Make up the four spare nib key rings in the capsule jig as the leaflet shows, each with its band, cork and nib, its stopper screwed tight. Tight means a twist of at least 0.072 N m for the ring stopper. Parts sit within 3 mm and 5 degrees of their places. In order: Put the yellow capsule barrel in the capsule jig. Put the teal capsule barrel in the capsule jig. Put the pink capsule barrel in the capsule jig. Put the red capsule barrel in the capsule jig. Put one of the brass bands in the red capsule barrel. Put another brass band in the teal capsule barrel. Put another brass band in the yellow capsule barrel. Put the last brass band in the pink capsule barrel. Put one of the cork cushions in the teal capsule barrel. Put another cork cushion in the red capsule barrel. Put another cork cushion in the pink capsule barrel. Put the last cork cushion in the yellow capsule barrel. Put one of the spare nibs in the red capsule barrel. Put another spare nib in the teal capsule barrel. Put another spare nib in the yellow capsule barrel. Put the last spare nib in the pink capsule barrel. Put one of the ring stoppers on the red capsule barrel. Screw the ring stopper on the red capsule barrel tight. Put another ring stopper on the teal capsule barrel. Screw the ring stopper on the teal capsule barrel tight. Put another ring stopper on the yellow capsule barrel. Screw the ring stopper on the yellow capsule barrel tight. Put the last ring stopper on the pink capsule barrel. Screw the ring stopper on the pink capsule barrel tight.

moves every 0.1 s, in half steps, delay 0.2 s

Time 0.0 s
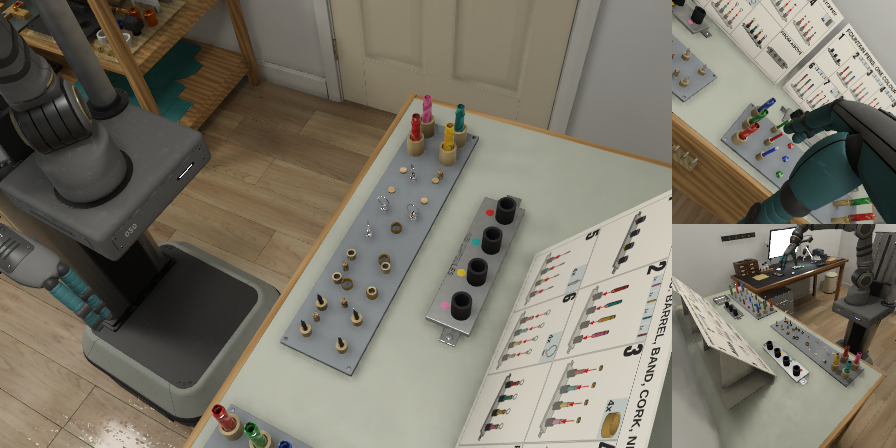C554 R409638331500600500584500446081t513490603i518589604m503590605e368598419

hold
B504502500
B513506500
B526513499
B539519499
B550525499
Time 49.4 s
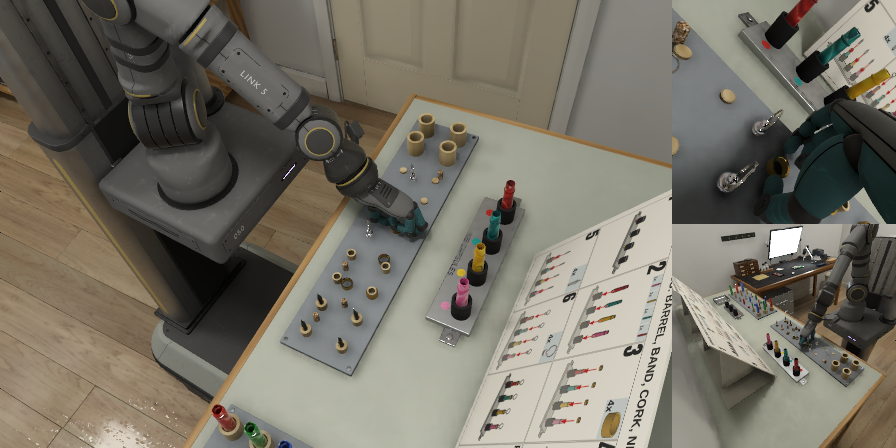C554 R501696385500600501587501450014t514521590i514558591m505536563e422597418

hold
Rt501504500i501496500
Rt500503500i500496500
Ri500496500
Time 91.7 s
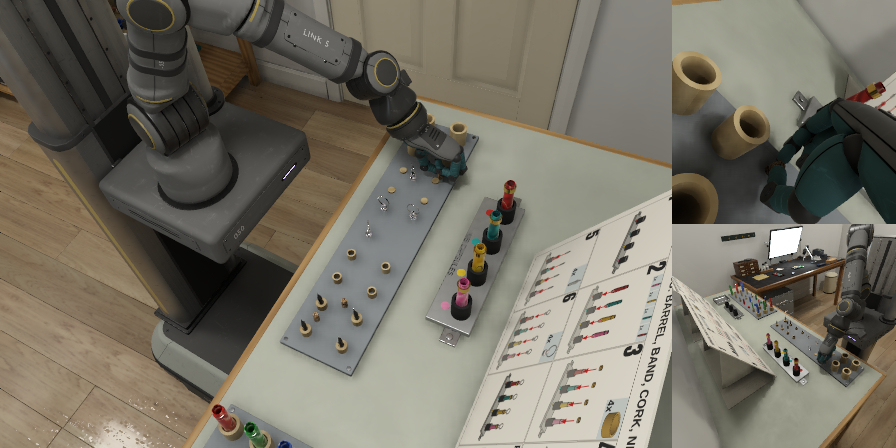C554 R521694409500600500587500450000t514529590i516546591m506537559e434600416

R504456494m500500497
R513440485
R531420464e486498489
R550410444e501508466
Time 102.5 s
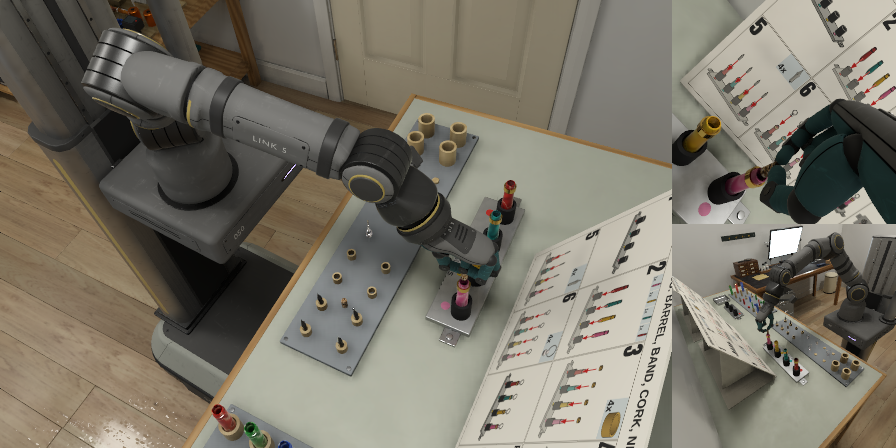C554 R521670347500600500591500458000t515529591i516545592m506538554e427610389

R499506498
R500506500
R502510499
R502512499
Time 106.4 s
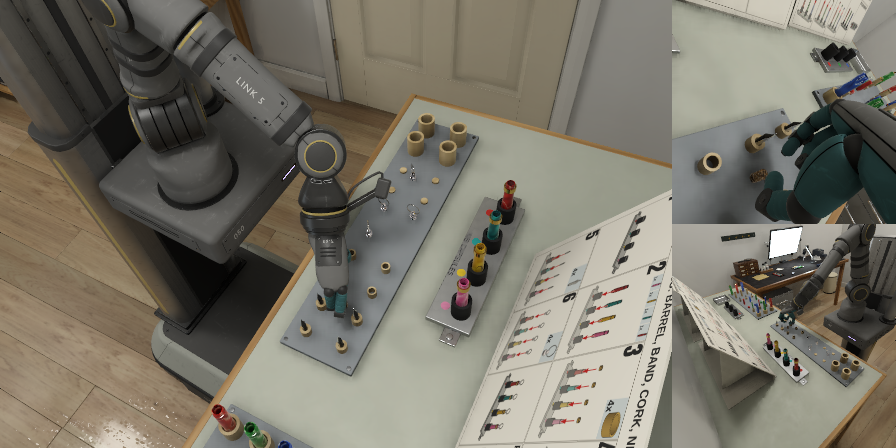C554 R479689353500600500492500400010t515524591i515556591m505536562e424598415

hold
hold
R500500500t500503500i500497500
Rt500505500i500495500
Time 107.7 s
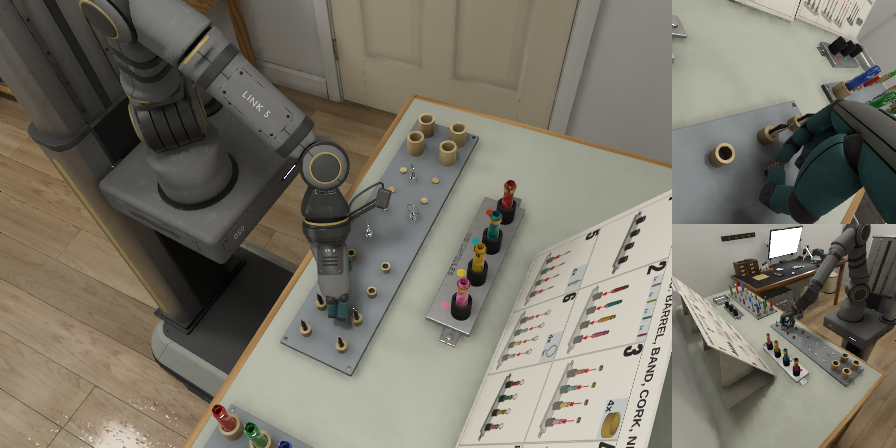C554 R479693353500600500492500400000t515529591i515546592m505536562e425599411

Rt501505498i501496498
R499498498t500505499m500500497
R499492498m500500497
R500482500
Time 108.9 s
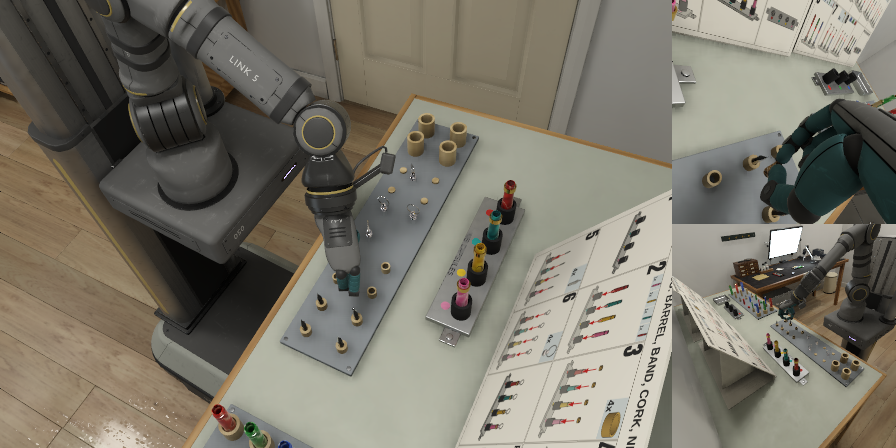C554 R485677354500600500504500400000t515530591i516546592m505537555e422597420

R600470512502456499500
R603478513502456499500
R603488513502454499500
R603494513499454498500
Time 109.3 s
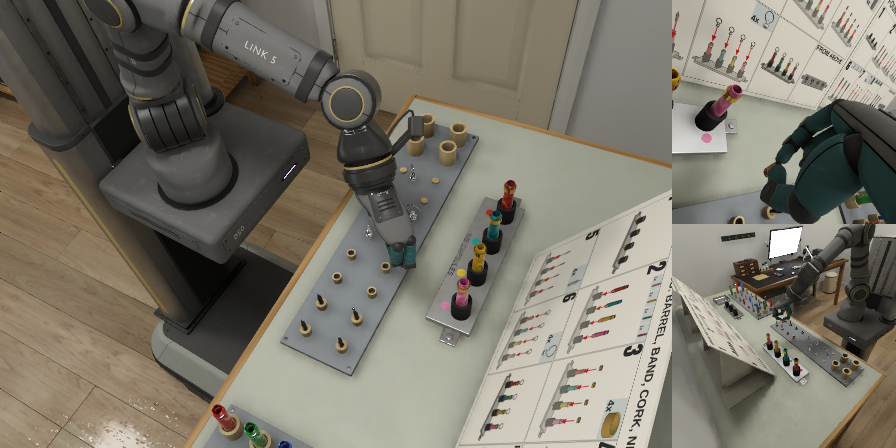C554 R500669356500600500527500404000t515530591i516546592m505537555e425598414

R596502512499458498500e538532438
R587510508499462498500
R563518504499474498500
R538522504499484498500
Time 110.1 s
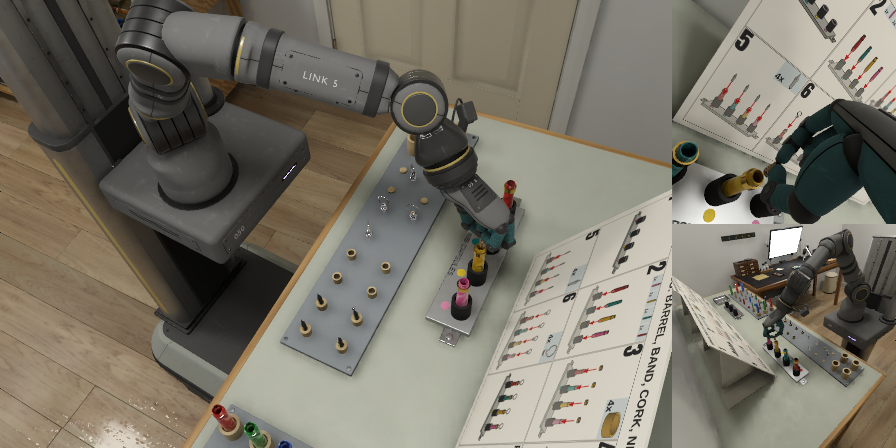C554 R529670359500600500564500423000t515530591i516546592m505537555e436607398

hold
R499500498505500497500
R497502499512500492500
R496504500513500491500
R496506500
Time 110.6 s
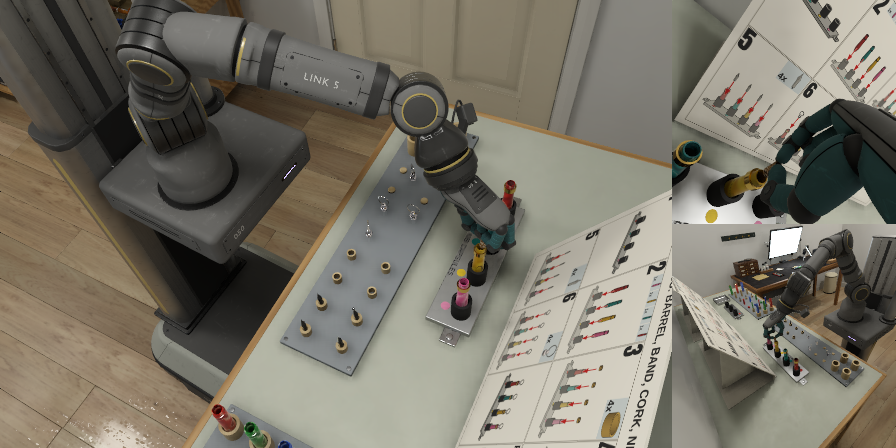C554 R529670360500600500564500424000t515530591i516546592m505537555e436607398

R498506501
R498508501
R499510498
R499512498
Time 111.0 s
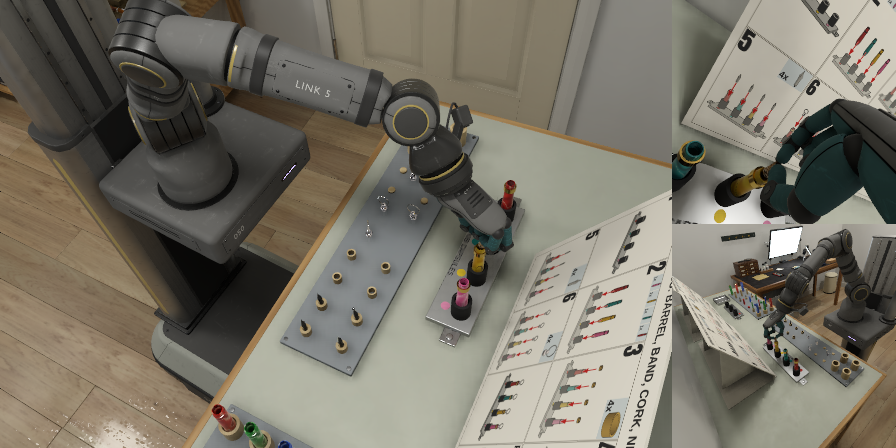C554 R528671360504600506565502424000t515530591i516546592m505537555e434607398

R499510498
hold
hold
hold
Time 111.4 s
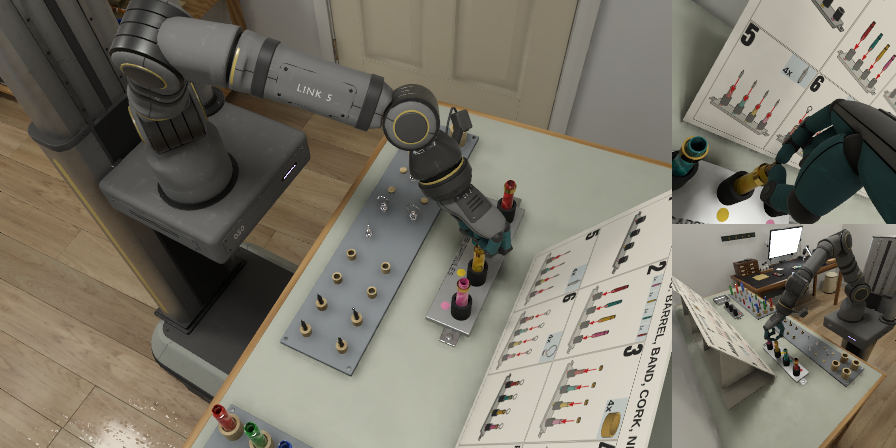C554 R528673360504600506565502424000t515530591i516546592m505537555e434607397

R499500498t500502499i500498499
Rt500499500i500499500
Ri500501500
Rt500498500i500502500
R499498498t500497500i500503500
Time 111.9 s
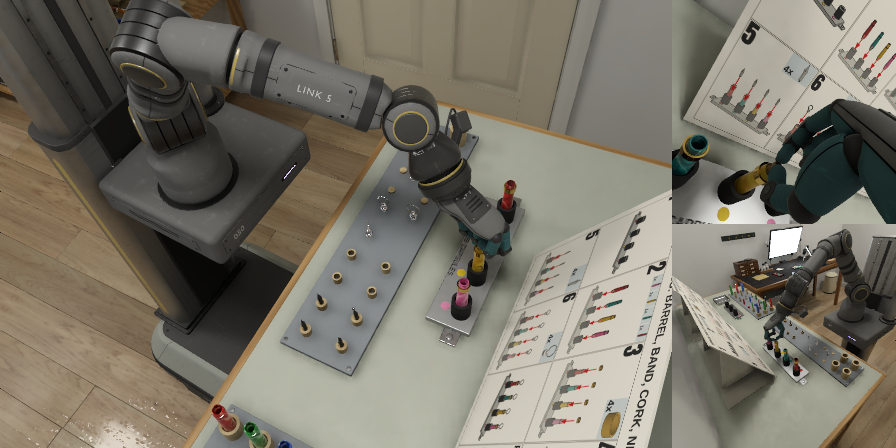C554 R528674360504600506565502424000t515529591i516546592m505537555e434607397

R499492498t500493500i499509500m500499503
R497482499500498500500t500495500m500500505
R492474497500496500500i499506500m500499506
R472476489500492500500m500500505
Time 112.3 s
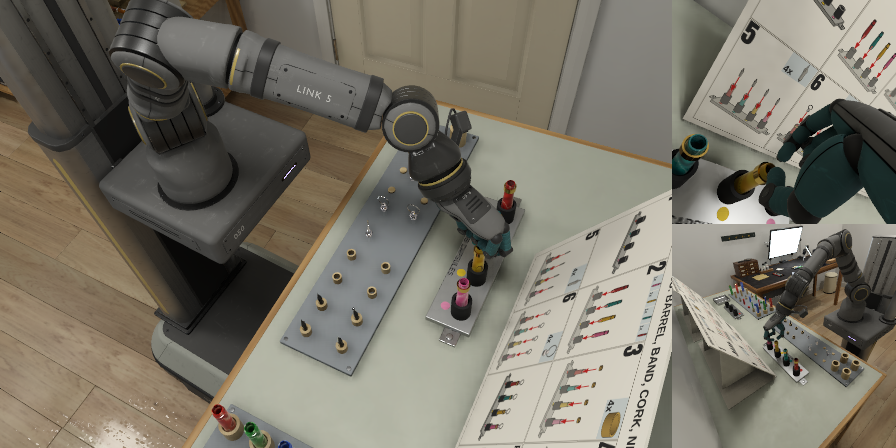C554 R528673360504600506565502424005t515526591i516549592m505537555e434607397

R447484479498486501500
R419496469496480502500
R402504464495476503500m500500501
R390514463495474503500
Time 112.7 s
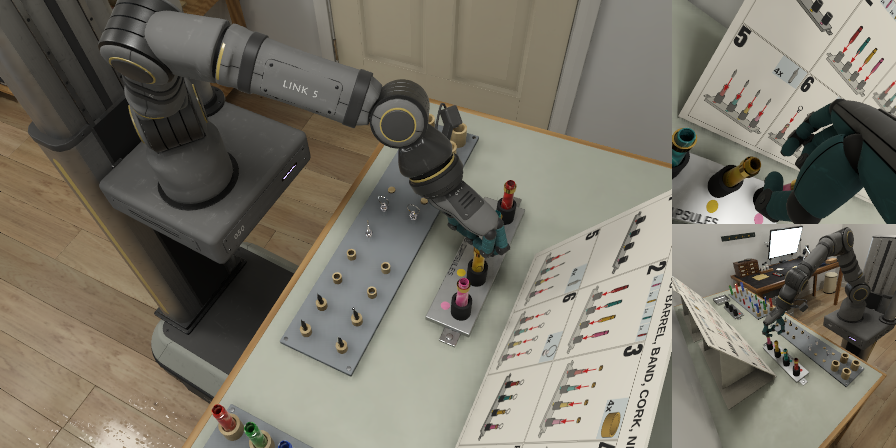C554 R524670358504600506568502426010t515523591i515555592m505537561e430605399

R384520464496474504500e422486514
R385530466497474504500
R388538469497476504500
R402546473496478502500
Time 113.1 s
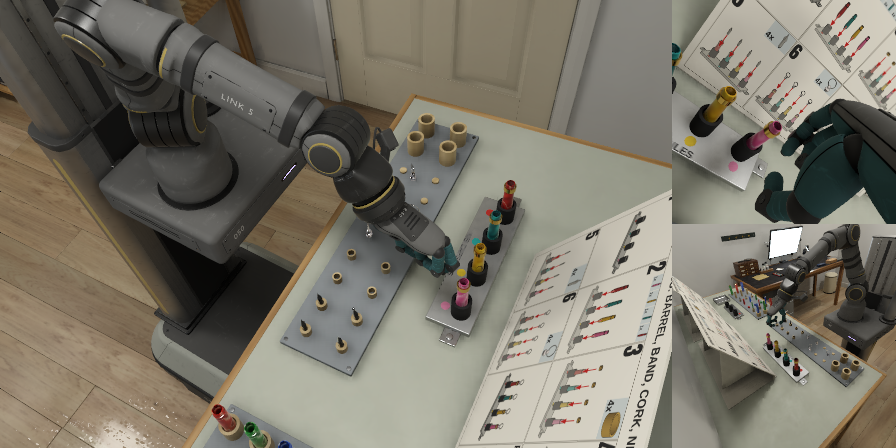C554 R506671352502600503578500437010t515523591i515555592m505537562e418601403

R419550476496482502500
R445546480
R469540487
R487526493501498502500
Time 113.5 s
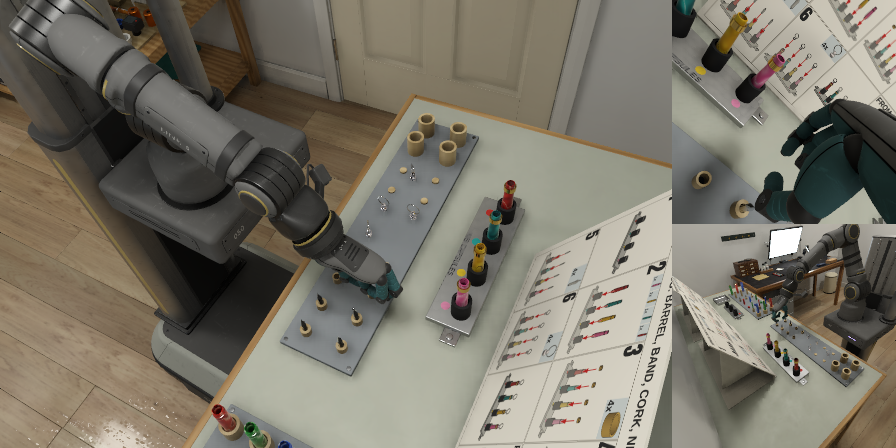C554 R488679348500600500586500448010t515523591i515555592m505537562e405602401

hold
hold
hold
R502510499
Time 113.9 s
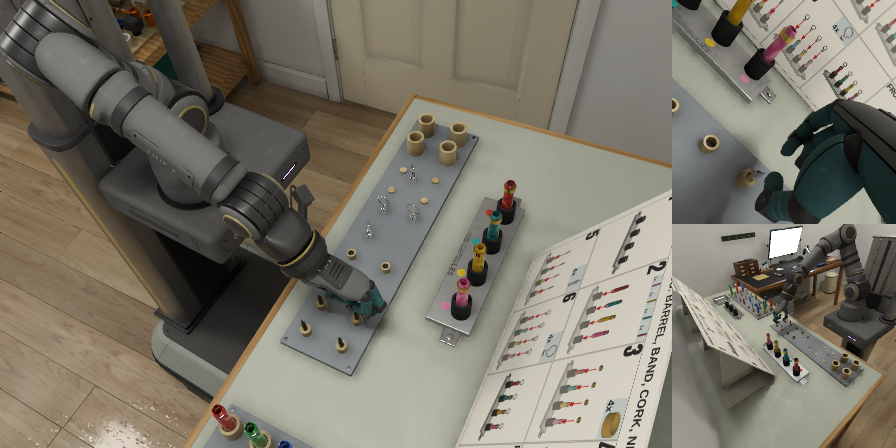C554 R484684346500600500587500451010t515523591i515555592m505537562e402604399

R502524499
R502536499
R502540499
R502536499
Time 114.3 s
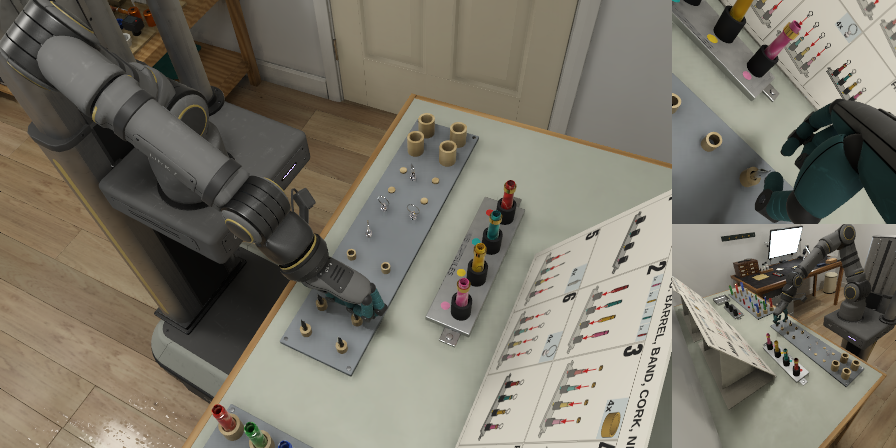C554 R484686346500600501587501451010t515523591i515555592m505537562e403604398

R502530499
hold
R500508500
hold
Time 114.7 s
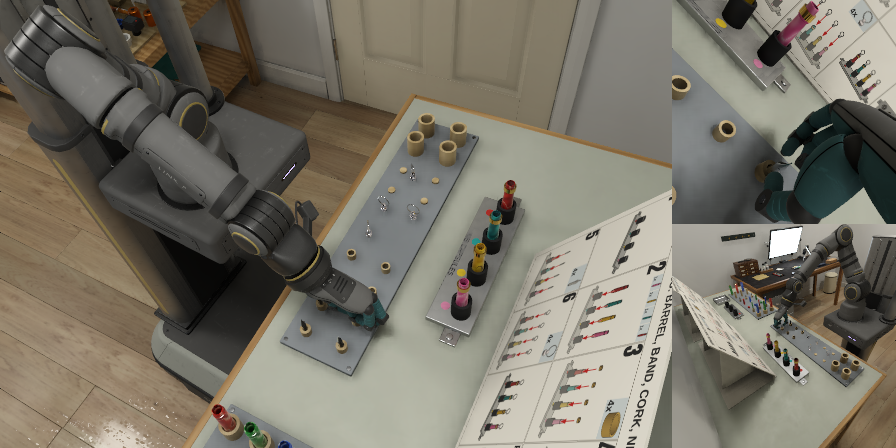C554 R484693346500600501587501451010t515523591i515555592m505537562e405605395

Rt500503500i500497500
Rt500505500i500495500
Ri500495500
Ri500495500
Rt500502500i501495500
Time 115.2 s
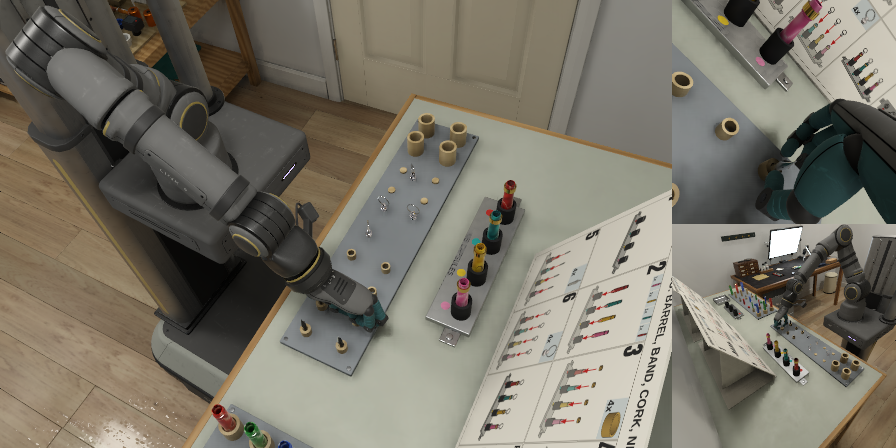C554 R484693346500600500587501451007t515525591i515553592m505537562e405605395

Ri501495500
Rt500502500i501495500
Rt500503500i501495500
Rt500504499i500496499
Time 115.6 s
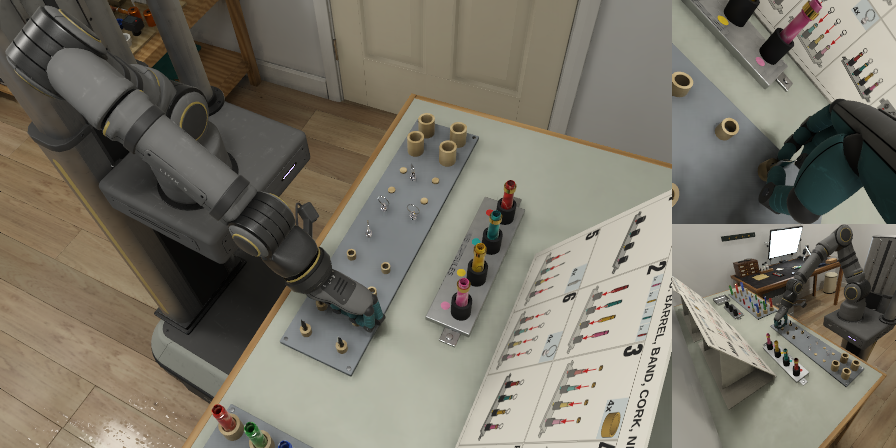C554 R484693346500600500587501451001t515529591i516547592m505537562e405605395

Rt500501498i500498498
Rt500502498i500498498m500500497
hold
R500498500t501504499i501496499
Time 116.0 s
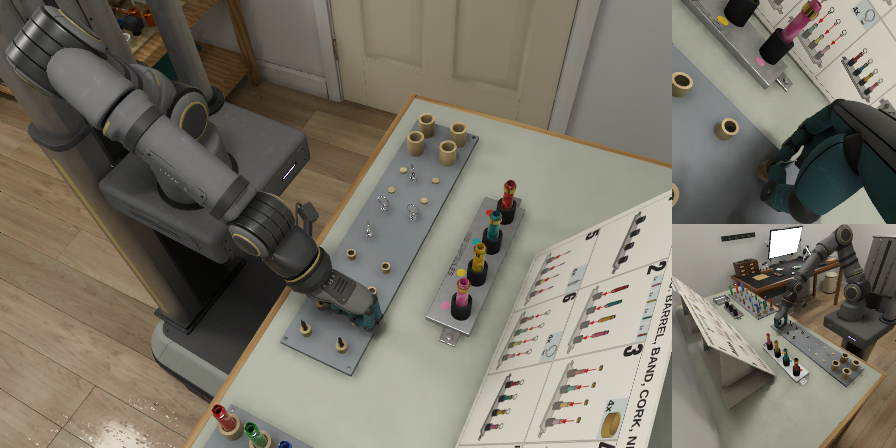C554 R484693346500600500587501451000t515530591i516545592m505537562e405605395

R500490500m500500497
R499480498
R499464498
R504450503m500500498
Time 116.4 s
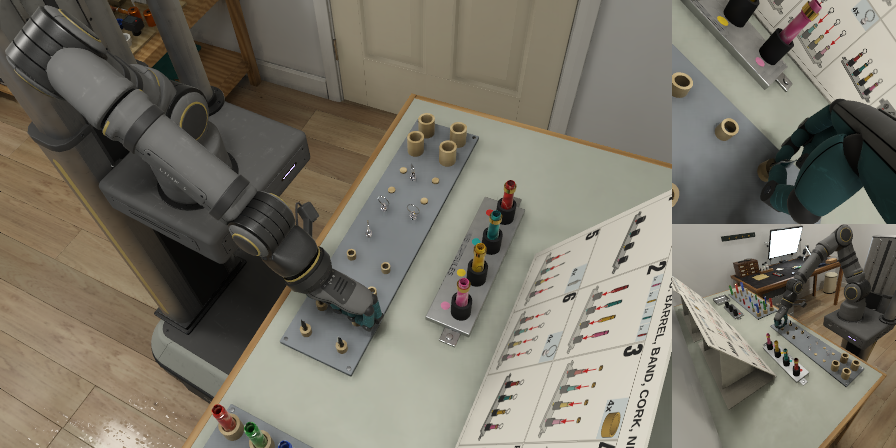C554 R484693346500600500587501451000t515530590i516544592m505537559e405605395

R521434514
R542424530
R570426550
R587434562
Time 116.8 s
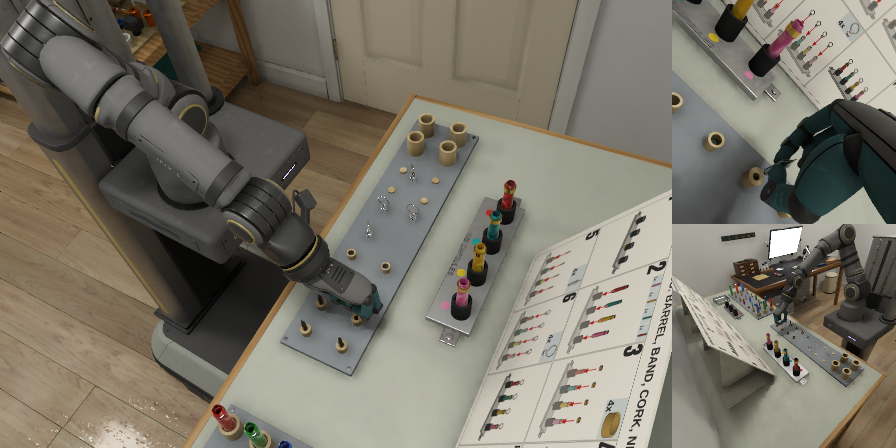C554 R485685346500600500587500451000t515530591i516544592m505537556e404604399

R599448569
R602458570e558492518
R605466571e558500504
R606472570e557506494
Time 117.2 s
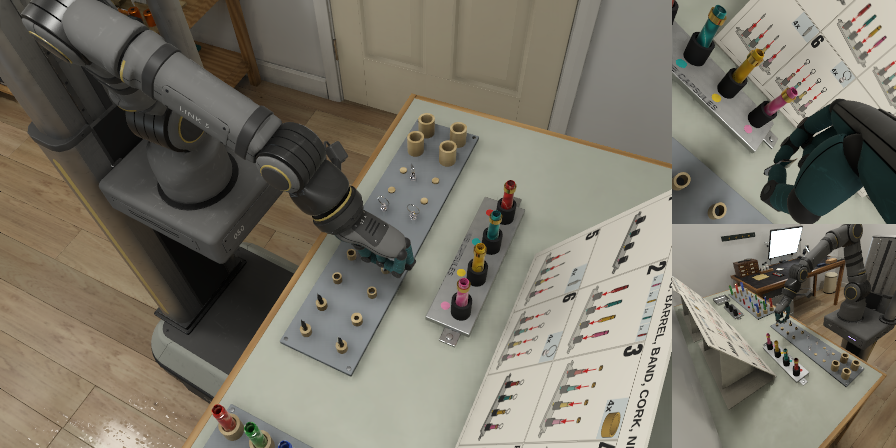C554 R498673356499600500587501451000t515530591i516544592m505537556e411600405

R607476567e562512485
R606480565e565518478
R607488567e572524475
R608498569e579530478
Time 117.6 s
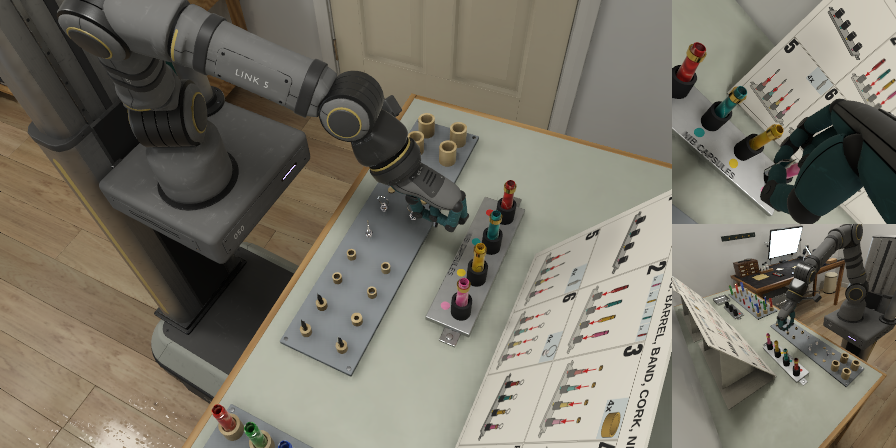C554 R517668368499600501587501450000t515530591i516544592m505537556e422601405

R603508567499500498500e580534485
R588514559
R561520541
R534522523
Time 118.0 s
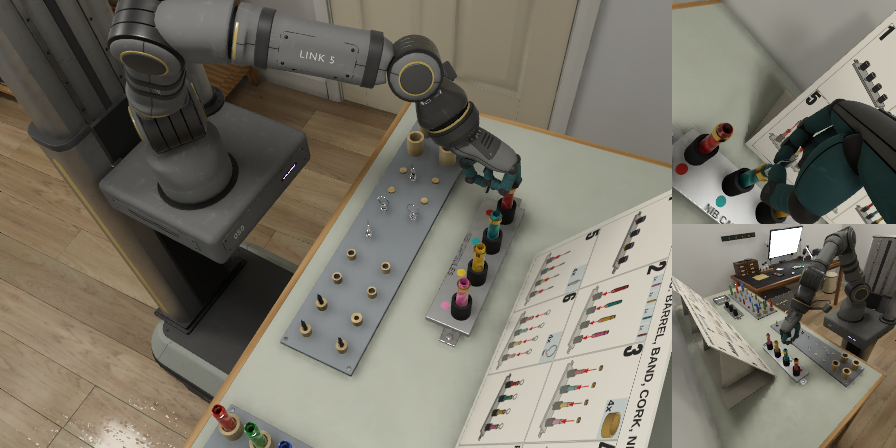C554 R535667379499600501587501450000t515530591i516544592m505537556e435606400

R513518509
hold
hold
hold
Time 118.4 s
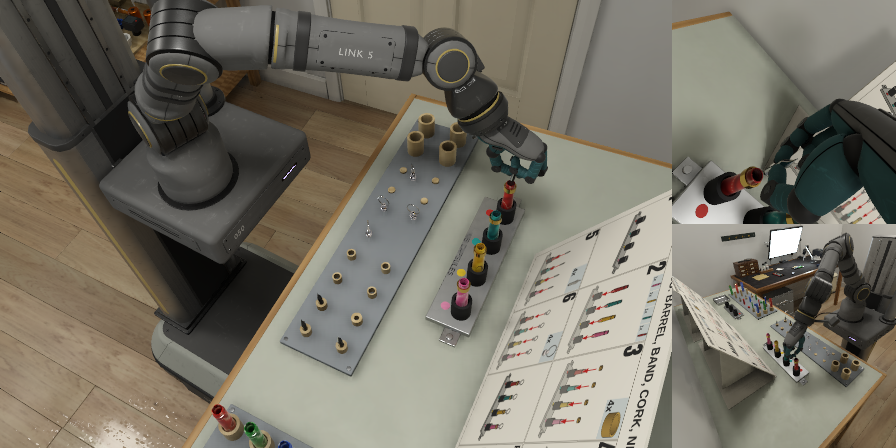C554 R544670385499600500587501450000t515530591i516544592m505537556e443609400

R499498498
hold
R499500498
R499504498
R499508498
R500508500
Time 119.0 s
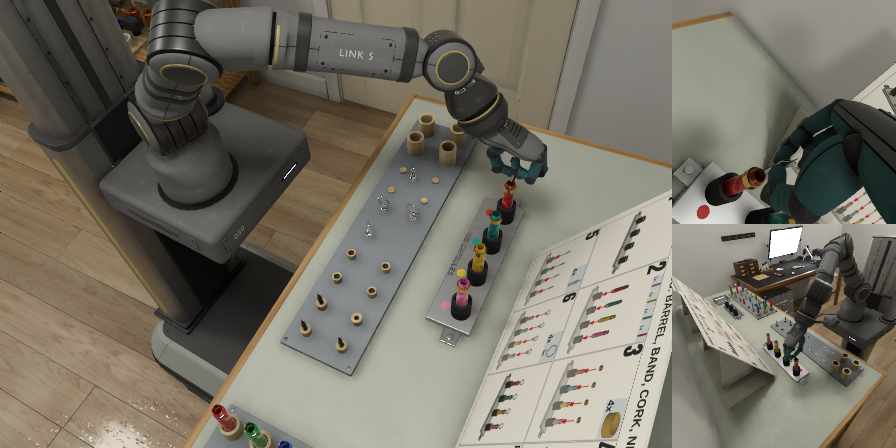C554 R544671385500600500587500450000t515530591i516544592m505537556e443609400

R501510502
R501510502
R500510500
R499510498
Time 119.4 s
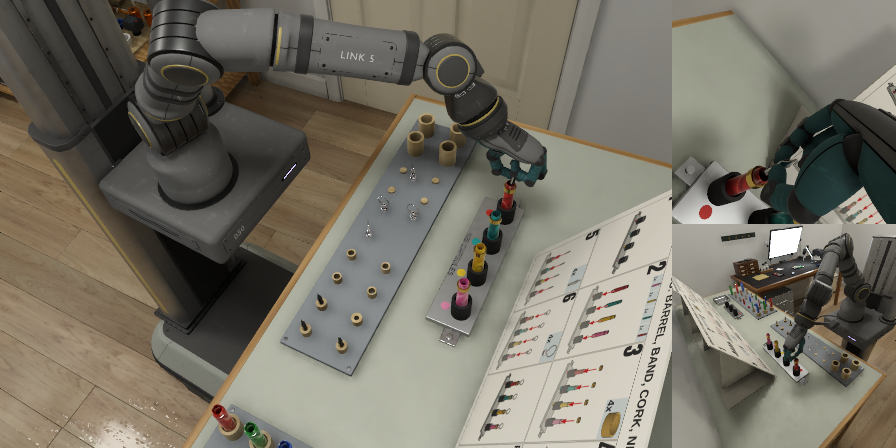C554 R544672385500600500587500450000t515530591i516544592m505537556e443609400

R499510498
R499510498
hold
hold
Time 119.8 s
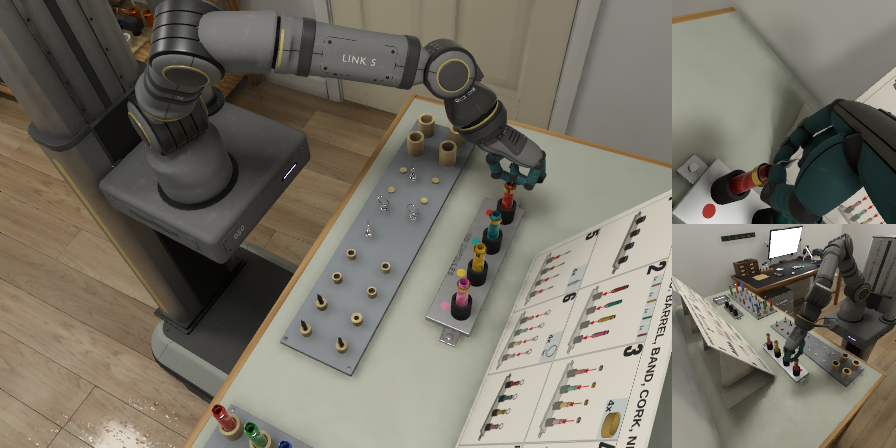C554 R544674385500600500587500450000t515530591i516544592m505537556e443610400

hold
Rt501502499i500497498
R502500499t500501500i500499499
Rt500499500i500501500
Rt500499500
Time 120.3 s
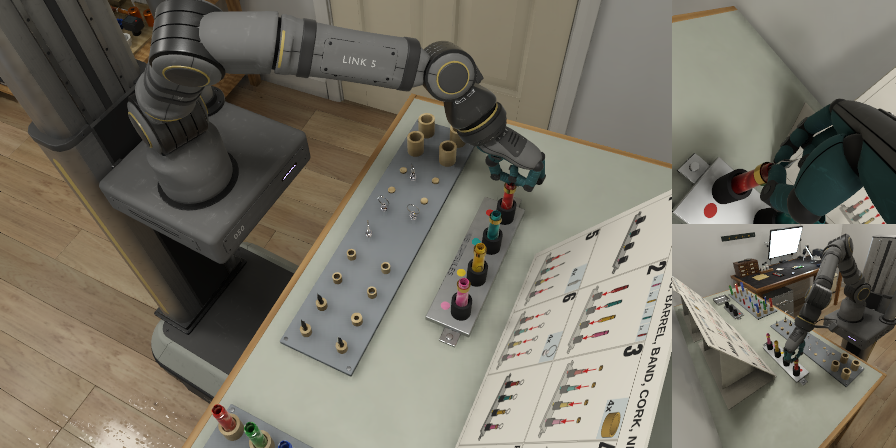C554 R544675385500600500587500450000t515530591i516544592m505537556e443610400

R499498498t500498500i500502500
R499492498t500497500i500503500
R496482497t500494500i500507500m500500501
R487472493t500493500i499510500m500500503
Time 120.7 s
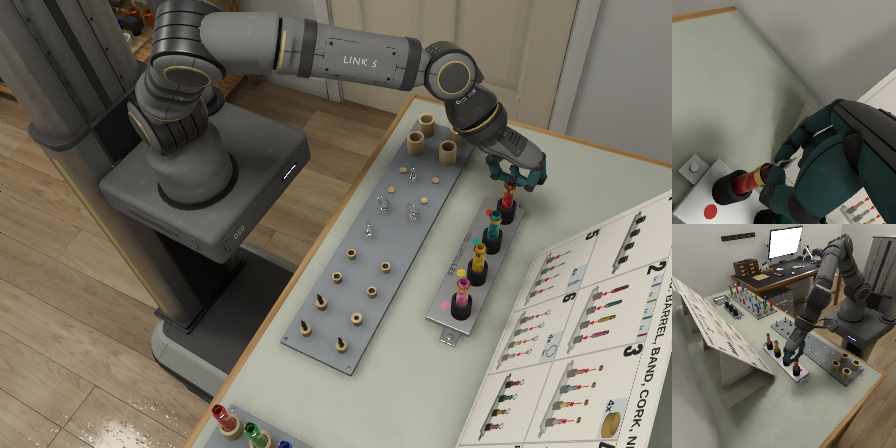C554 R544675385500600500587500450001t515528591i516545593m505537556e444610400

R464470482t500496500i499508499m500500505
R436474470t500500499
R406480455t500502500m500500503
R385486448i499500500m500500502e408458530
